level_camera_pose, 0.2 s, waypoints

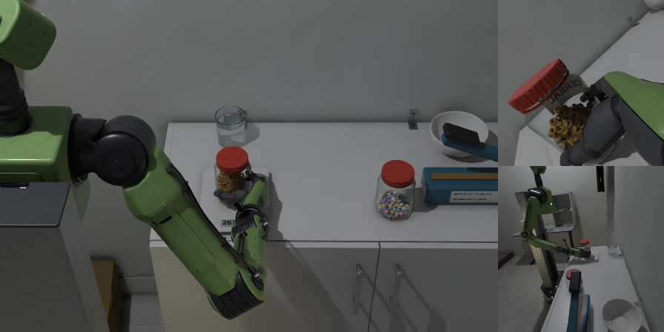R -76 1345 1327, -61 36 71, 76 2 65, 84, tips 16 -1 125, 21 100 126, 4 96 126, -13 96 121. Camera 1401, -2 69 72, 100 3 0
R481836582439536571576502565084t500500500i500500500m500500500r500500500

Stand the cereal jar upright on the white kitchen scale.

Rt500498500i500501500m500502500r500502500
